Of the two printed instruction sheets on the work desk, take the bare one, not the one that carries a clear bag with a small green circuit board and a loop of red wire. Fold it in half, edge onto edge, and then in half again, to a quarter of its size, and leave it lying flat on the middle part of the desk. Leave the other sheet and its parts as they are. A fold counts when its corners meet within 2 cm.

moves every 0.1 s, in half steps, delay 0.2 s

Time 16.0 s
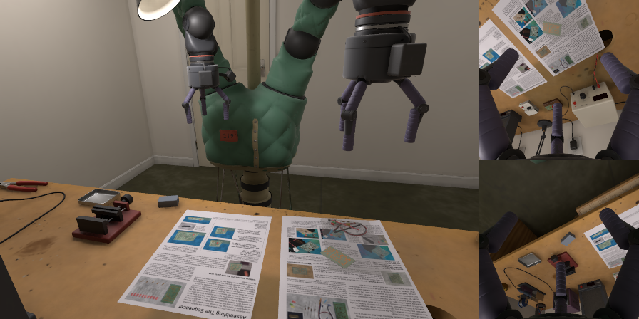C521 R475542435500600500595500470102e446414483 L545533344500600500595500470102e566433420

R499498502 L499496502
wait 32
L499496504
R499496504
hold
Re498506506 Le498510499
R499496502e499512510 Le499514502
Re497516514 Le499520504
Re498518518 L499494502e498522506
Re497520520 Le498524506
Re496524524 Le497528508
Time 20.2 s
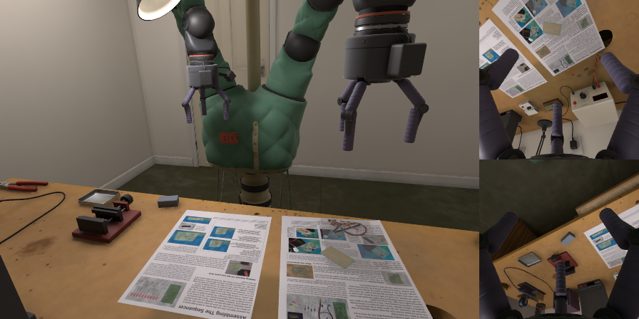C521 R475542435500600500595500470102e445415485 L545533344500600500595500470102e567434421

Re495528526 Le497532508
Re496532530 Le499536510
Re496536530 Le499538510
Re495538532 Le498540512
Re495540532 Le497542509
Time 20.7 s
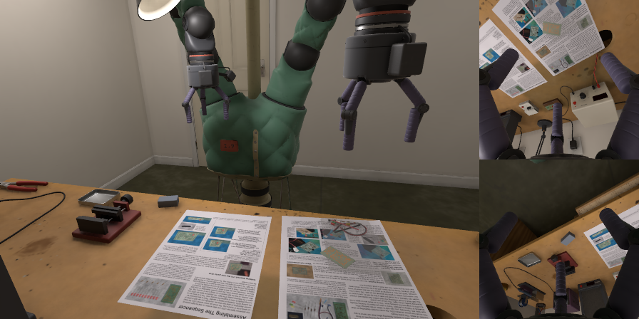C521 R475542435500600500595500470102e445419490 L545533344500600500595500470102e567439423

Re496540530 Le497542509
Re494538528 Le497540508
R499496502e495540526 L499496504e497540508
Re495542526 Le497542508
Re494546528 Le495546507
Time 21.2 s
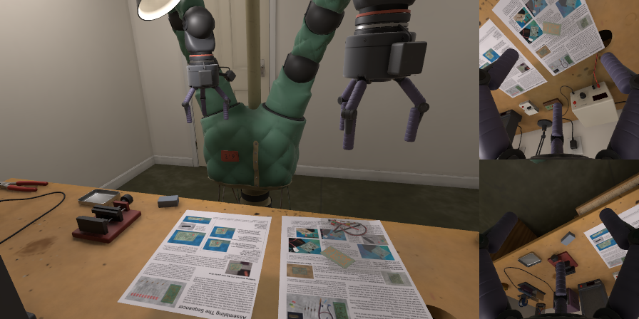C521 R475542435500600500595500470102e444427497 L545533344500600500595500470102e566446426

Re494548528 Le495548507
Re495548526 Le495550507
Re496550524 Le496550505
Re496550522 Le494552504
Re495550521 Le494552504
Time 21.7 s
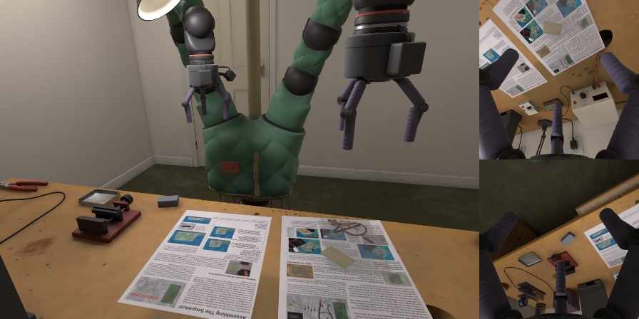C521 R475542435500600500595500470102e443435503 L545533344500600500595500470102e566454428

Re495552520 Le495554502
Re495554520 Le493556502
R499500502e495556520 Le493558502
Re497554516 Le492556499
Re498546512 Le492548499
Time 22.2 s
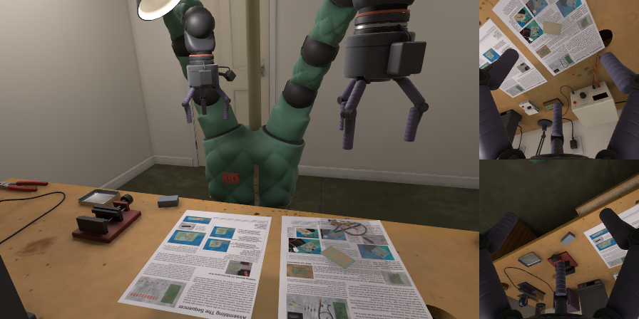C521 R475542435500600500595500470102e442445509 L545533344500600500595500470102e565464429

Re499538510 L499498502e492542497
Re498530506 Le494534498
Re499526504 Le495530496
hold
Re500516500 Le495518496
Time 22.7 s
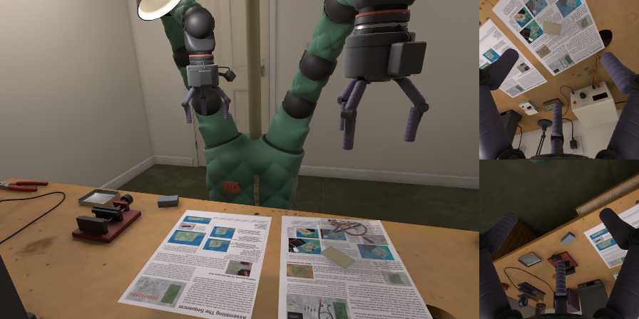C521 R475542435500600500595500470102e441454512 L545533344500600500595500470102e564472430

hold
hold
hold
hold
hold
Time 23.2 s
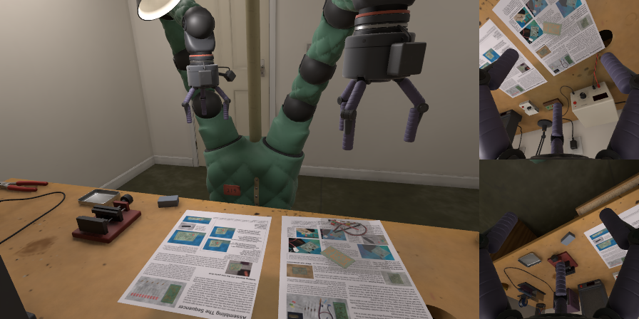C521 R475542435500600500595500470102e441457513 L545533344500600500595500470102e564475430

R499514485494506492486 L491510520510480508491
R501528468490510486472 L484522539518460515482
R502542452486516478500 L477532553526444522500
R502546446485516476461 L473534558529438525473
R503546444485518476500 L472532560531436526500
R501546443485518476480 L472532560533434526474
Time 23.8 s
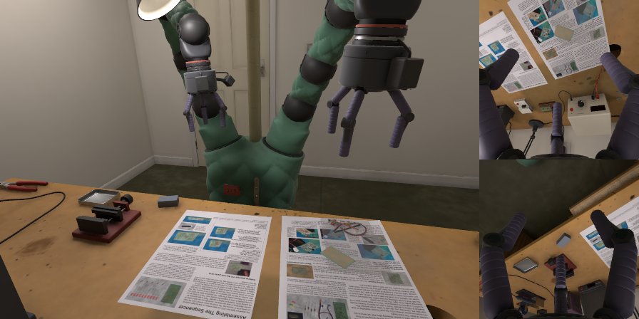C521 R475546430507600496593492465076e441457511 L542537349491599508599509490098e565475430

R501546443485518476500 L471534560533434526500
R501546443483518475480 L472534560533434526491
R501546443483518475500 L471532560531434526500
R500546441483518475488 L472532560531434526489
R493546430483518475500 L471532558531434526500
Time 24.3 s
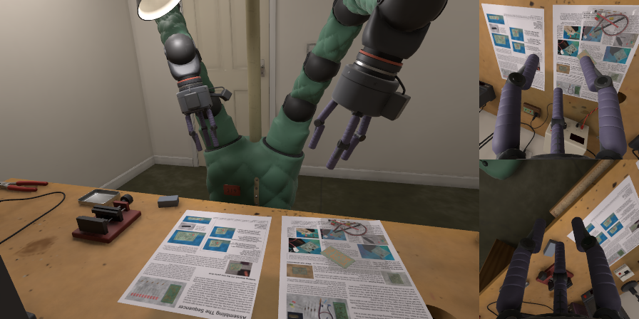C521 R476556419522596485586473456033e440459505 L537544361468592520590523536057e571474433

R488546415483518475500 L473532558531434526489
R478546395483518477500 L472532556531434528500
R472546380485518478500 L472532556531436528490
R467548370485518478500 L473536558526440528500
R465548365485518478500 L471540564516446527500
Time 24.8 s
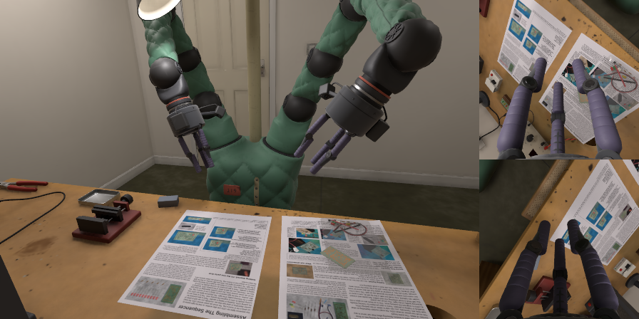C521 R474565403535589472574455450026e438463494 L531551372443580518560525576036e578471440

R465548365485518478500 L466546573494460528500
R467548372485516478500 L460552583469474527500
R471548395487514483500 L457558591451488525500e512484574
R479548421490510486500 L460560594441494522500e507498570
R488542451 L461560592438498519500e500516561
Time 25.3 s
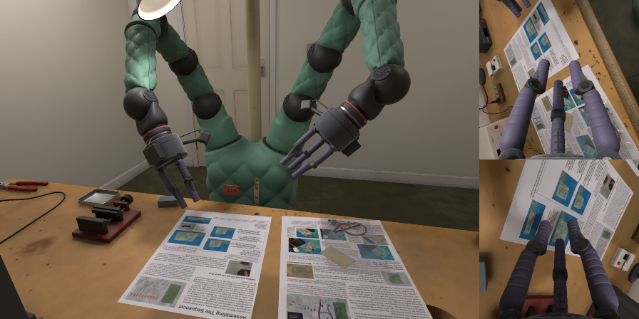C521 R468575377545580461561441447026e434474474 L524560385425567500529533590030e583466452

R494532475495504496500 L462558589439500517500e495526556
R497522490 L460558583439500517500
R499512497 L455560573439500517500
L448562564438500519500
L436566554436498520500
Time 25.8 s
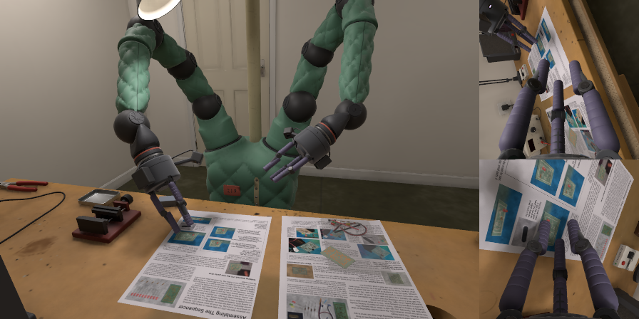C521 R466583369547577456556436447026e432482465 L517571400418553477522566572030e583468464

L428570547431498520500
L425566533436498518500
L426556516444498514500
L432540495457498513500
L437528480468498508500
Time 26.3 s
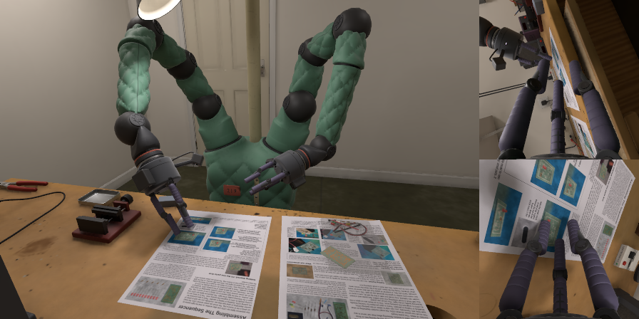C521 R466584369546577456556436447026e432483465 L503585411412525459510593534030e580486457

L453514477479500505500
hold
hold
hold
hold
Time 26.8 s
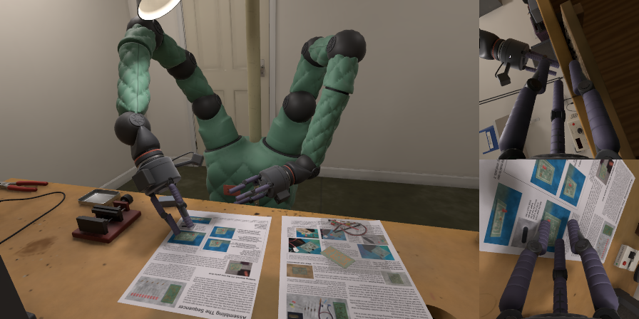C521 R466584369546577456556436447026e432483465 L494590408412513455506598517030e574500448

hold
hold
R499496502 L499496502
R499494502 L499494502
hold
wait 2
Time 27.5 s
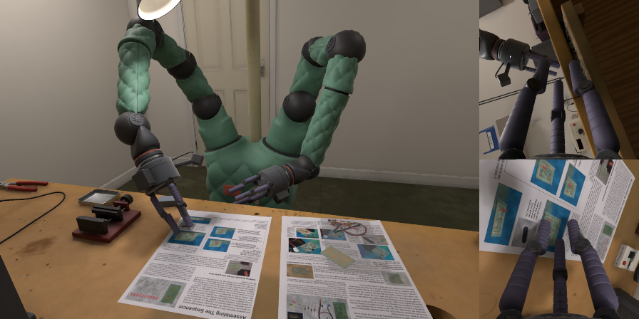C521 R466583369546577456556436447026e432483465 L493590408412513455506598517030e573500448

R501496503
hold
hold
hold
hold
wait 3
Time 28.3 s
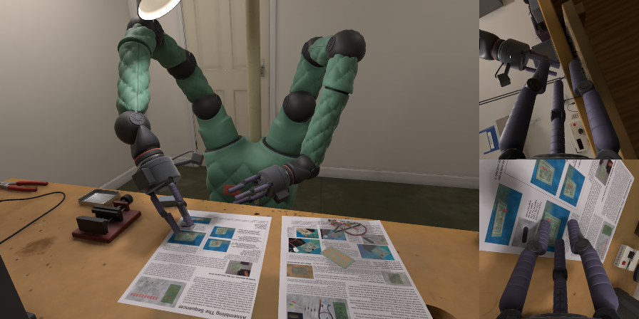C521 R466583369546577456556436447026e432483465 L493590408412513455506598517030e573500448

hold
hold
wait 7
R499498502
R499500502
R499504502
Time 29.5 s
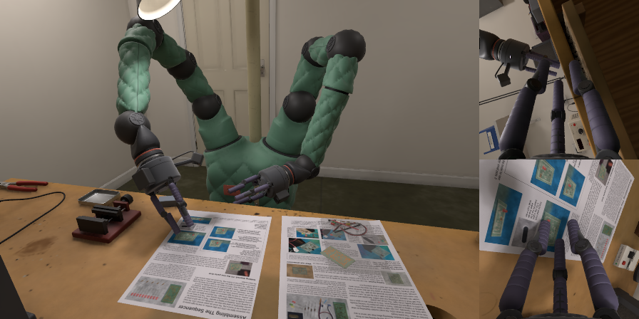C521 R466583369546577456556436447026e432483465 L493590408412513455506598517030e573500448

R499508502
R499508502
R499508502
R501508503
R501510503
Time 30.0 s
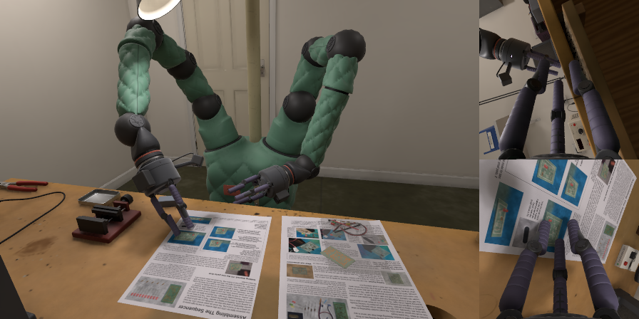C521 R466584369546577456556436447026e432483465 L493590408412513455506598517030e573500448

R501510503
R499510502
R499496502
hold
hold
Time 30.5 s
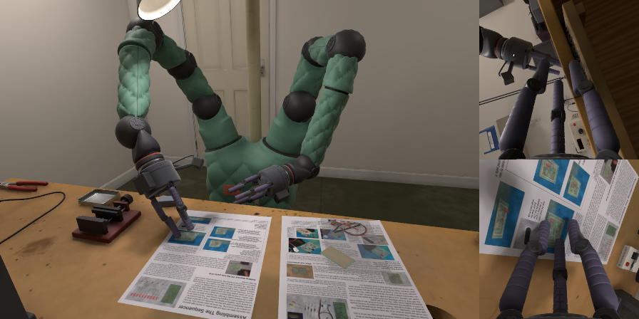C521 R466586369547577456556436447026e432484464 L493590408412513455506598517030e573500448

hold
hold
hold
hold
hold
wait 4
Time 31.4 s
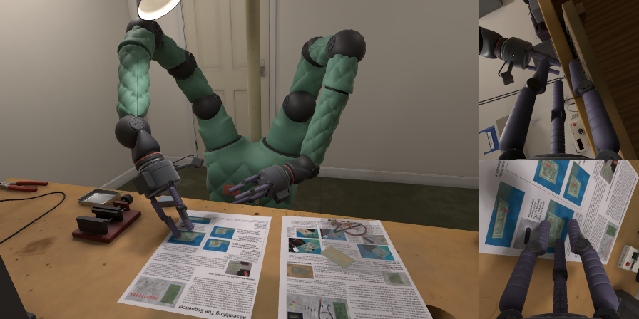C521 R466586369546577456556436447026e432484464 L493590408412513455506598517030e573500448

hold
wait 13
R501500503
R502502507
R506504525500502500500
R509504548
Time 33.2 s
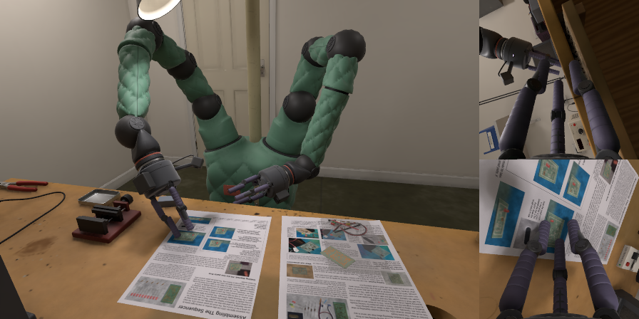C521 R466586369546577456556436447026e432484464 L493590408412513455506598517030e573500448

R515504567500504500500
R517502578500506500500
R518502581
R518502583503506499500
R518502583503506499500
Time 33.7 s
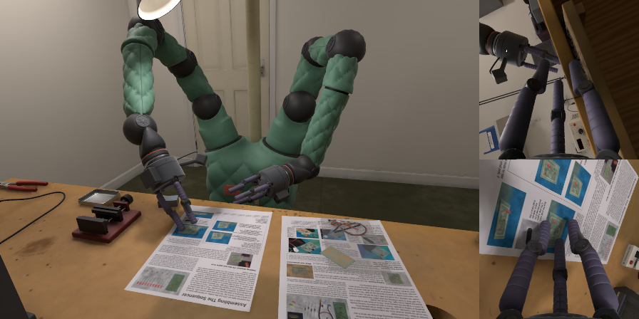C521 R467586375546576455555436447026e432481470 L493590408412513455506598517030e573500448

R516504580502506501500
R513504560
R508504537
hold
hold
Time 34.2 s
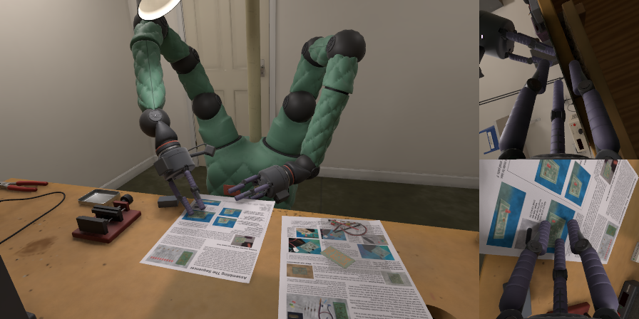C521 R470586391543576452552436444026e433477481 L493590408412513455506598517030e573500448

hold
hold
hold
R502502505501500498500
hold
hold
